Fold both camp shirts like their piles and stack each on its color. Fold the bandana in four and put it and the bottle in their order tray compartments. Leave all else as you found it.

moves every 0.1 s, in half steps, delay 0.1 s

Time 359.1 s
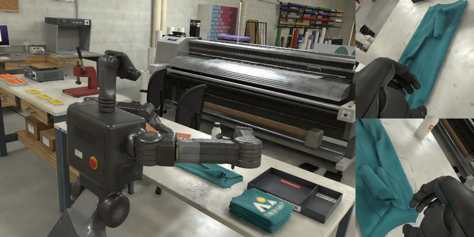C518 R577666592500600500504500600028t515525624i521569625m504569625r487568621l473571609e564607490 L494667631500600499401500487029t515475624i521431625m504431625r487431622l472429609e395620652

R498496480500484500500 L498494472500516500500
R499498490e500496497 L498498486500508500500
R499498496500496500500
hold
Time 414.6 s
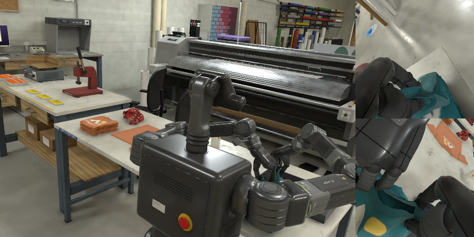C518 R611649543501600500424501565003t516534625i522552626m509552627r488547622l473549609e636609453 L589650520500600499423501564003t515463625i524446626m504445625r487451622l472450609e504621570

R478522515 L475524517
R478526515499502499500 L477526516
R480526516500502497500 L480526516499502499500
R482526516 L481528518
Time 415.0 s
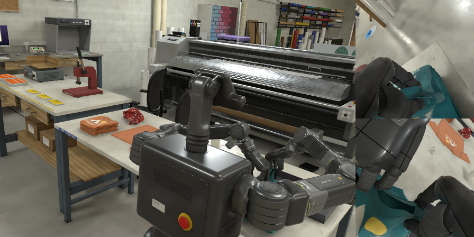C518 R607654546502600499425502566003t516534625i522552626m509552627r488547622l473549609e634611456 L585656524501600498424501565003t515463625i524446626m504445625r487451622l472450609e498625571

R482528513499502499500 L481526518499502499500
R482528513 L481528515
R482530513499502499500 L482528513499502499500
R484528512e492506515 L484530512
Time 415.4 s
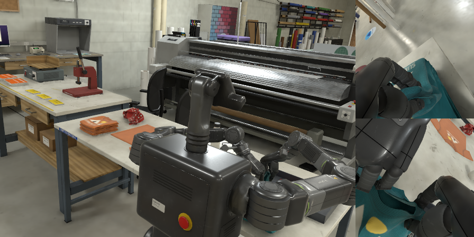C518 R604660549503600498426503567003t516534625i522552626m509552627r488547622l473549609e632614459 L582661527502600498425503566003t515463625i524446626m504445625r487451622l472450609e493628571

R487528509 L485528511
R490520507 L487522509
R493514504499500499500 L491514505499500499500
R493508501 L496506501
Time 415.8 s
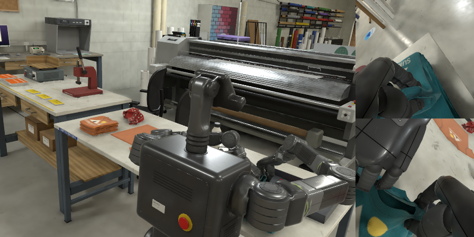C518 R602664551503600498426504567003t516534625i522552626m509552627r488547622l473549609e631615461 L579666529502600497425504566003t515463625i524446626m504445625r487451622l472450609e489631572

hold
R499498499 L499498499
hold
hold
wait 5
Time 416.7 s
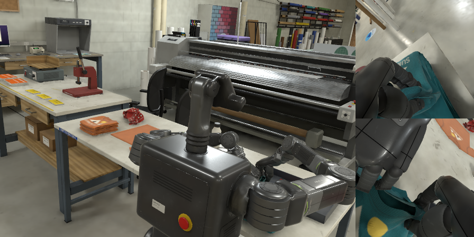C518 R602665551504600497426505567003t516534625i522552626m509552627r488547622l473549609e631615461 L579666530502600496425504566003t515463625i524446626m504445625r487451622l472450609e489631571

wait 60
R497500497499500499500 L497500500499500499500
R494502500497500497500 L494504500497500497500
R491508502496500493500 L491506502496500493500
R490510504493500490500 L487508504495500491500
R487514504492500488500 L486512505491500490500
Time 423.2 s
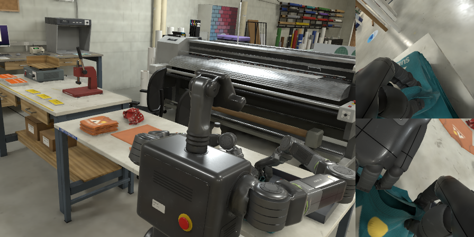C518 R601667551507600495426509567003t516534625i522552626m509552627r488547622l473549609e629614463 L578668530506600494425509566003t515463625i524446626m504445625r487451622l472450609e485633571

R487514507489500488500t504536483 L486514505491500490500
R487514507488500487500 L488514505488502487500
R487514507486500485500 L488514505488502487500
R487514507486500485500 L488516508486500485500
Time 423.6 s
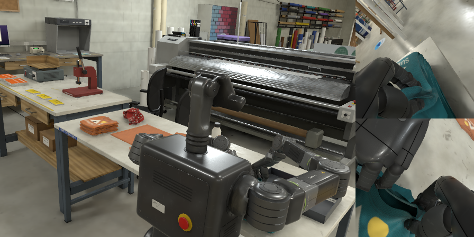C518 R598670553516598487428521566003t516534625i522552626m509552627r488547622l473549609e625613469 L576670531514598486427520566003t515463625i524445626m504444625r487451622l472450609e478637570

R488514505488500487500 L488516508488500487500i495521490
R491510505492500488500 L491514505491500490500
R493506504495500491500 L494510503493500493500
hold
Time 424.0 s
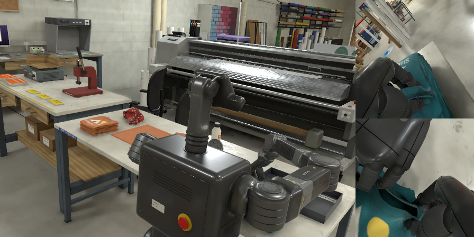C518 R597672554523595481430530564003t516534625i522552626m509552627r488547622l473549609e621612474 L575673532522596480429530564003t515463625i523445627m504444625r487451622l472450609e473641569

R500502497497500497500 L499502499
R502500496 L500502497500500500500
hold
hold
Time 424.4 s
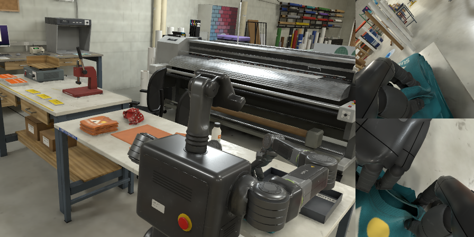C518 R597672554524595479430532564003t516534625i522552626m509552627r488547622l473549609e620611475 L575673532523595479429531564003t515463625i523445627m504444625r487451622l472450609e472642568

R499498499503500503500t503532486i497481491m496489493r500502500l499502500 L499502499500500503500t504469485i497518492m501507496r500499500l500498500e500492503
R500498500503500506500t501514495i499497498m496502497r500508500l498511501 L497502500501500504500t502488494i498503497m500496499r499489501l498490501
R500496500505500509500t500492500i499516501m497517499r499527502l499523501 L496500501504498507500t500510500i498486500m500486500r499479500l499479501
R497496500508500509500t500484500i499520500m499518499r499528501l501524500 L493500501508500509500t499519500i495485499m500483500r500477499l500477500
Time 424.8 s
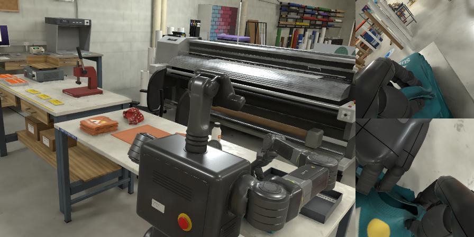C518 R596672554522596481429529564008t515535624i522557627m505558626r487558623l471561610e621612474 L574673533521596480428529563009t515463623i523441626m504438625r487440623l470440610e472640569

R494494503509500510500t500481500i499520499m499516499r500518499 L493496504511500512500t500522501i497481499m500484501r501485499
R493494504511500512500t500489500i499511498m499510499l501508499 L491496505511500512500t500512500i498488499m500488500r501493499l501492499
R490496507511500512500t500497500i500504499m500505500 L491494505511500512500t500503500i500495500l501496499
R490496507511500512500 L491496505511500512500m499500500
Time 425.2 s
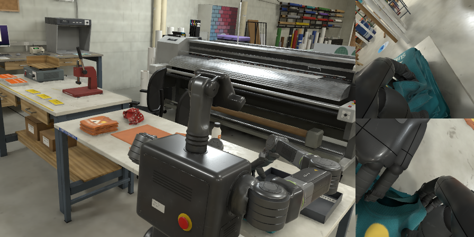C518 R595672556515598487427519566042t515518624i521576625m504575625r487576622l472578609e623615472 L572673534514598486427519565045t515483624i521423625m504421625r487425622l472423609e473637570

R488496508511500512500i500499500 L491494505511500512500m500503500
R490498507511500512500 L488498505511500512500i500501500m500504500
R488498508511500512500e505510493 L488498505511500512500
R488498508511500512500 L488498508511500512500m500502500
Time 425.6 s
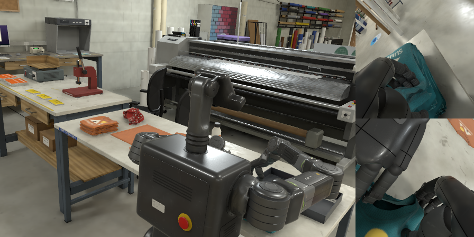C518 R593671558507600494426509567042t515518624i521575625m504575625r487576622l472578609e624617471 L570673536506600493425509566043t515482624i521424625m504424625r487425622l472422609e475634571

R488498508511500512500 L490498509511500512500i500501500
R488498508509500510500 L490498509509500510500m500502500
R491498505508500509500 L490498507508500509500
R493498504505500506500 L493498504507500507500i500502500
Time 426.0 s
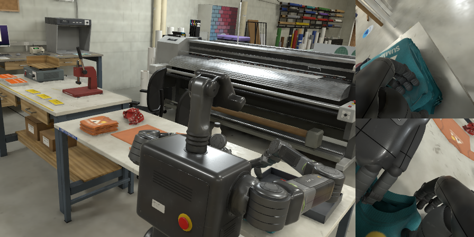C518 R590671560500600500426500567042t515518624i521575625m504575625r487576622l472578609e624620470 L568673539499600499425500566043t515482624i521424625m504425625r487425622l472422609e476632572

L496500501
hold
Rt500501500
hold
Li500502500
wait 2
Lm501501500
R500498497
R502498496 L499500496
R505498493 L502500493
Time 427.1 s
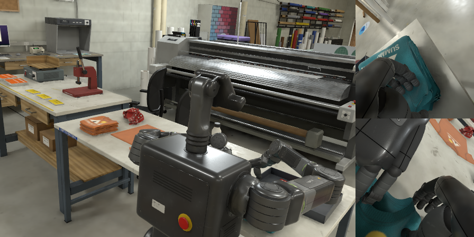C518 R590671561499600501426498567042t515518624i521575625m504575625r487576622l472578609e624620469 L567673539498600501425498566042t515482624i521425626m505425625r487425622l472422609e477632572

R505498490t500501500 L502500490i499502499m500501500
R506498489 L505500487
R508498488 L506500486
R508498488 L509500486m499500501
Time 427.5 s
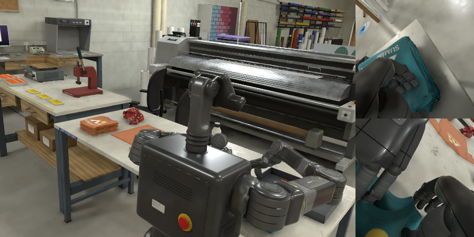C518 R591671559499600501426498567041t515519624i521575625m504575625r487576622l472578609e625621468 L568673538498600501425498566040t515482624i520427625m505427625r487425622l472422609e478632572

R506500486501500499500 L509500486500502500500i500499501m499499501
R506500486 L509500486i501498501m499498501
R508500485 L508500485m500497501
R508498488t500499500 L506500486i501498500m500496501
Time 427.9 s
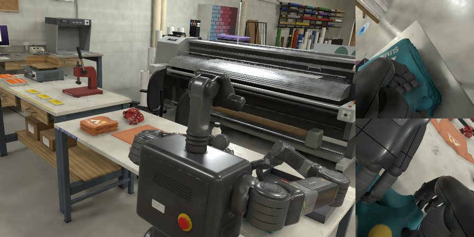C518 R592672557500600502426498567040t515520624i521575625m504575625r487576622l472578609e627621466 L569673536498600501425498567040t515482624i521426625m504428625r487425622l472422609e480632572

R508498488 L508500488
R506500489t501498500 L506500489i500498500m500496501
R505500490 L506500492m500496501
R503500492 Lm501495500
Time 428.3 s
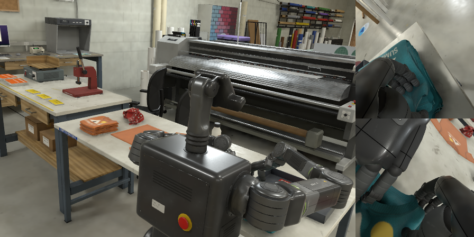C518 R593672555499600502426498567041t515519624i521575625m504575625r487576622l472578609e628621464 L571673534498600501425498567041t515482624i521425625m504426625r487425622l472422609e481633572

Rt500498501 L502500496
hold
Lm500497501
Rt500498500
Rt500497500
